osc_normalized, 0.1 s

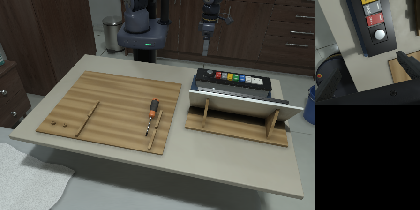R 433 399 169, 10 0 -100, 99 -11 10, 110. Base. Camera 1504 320 715, -76 -10 -64, -14 99 0

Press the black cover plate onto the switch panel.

[-0.002, -0.003, 0.003, 0.000, 0.000, 0.000, -0.99, 0.000, 0.000, 0.000]
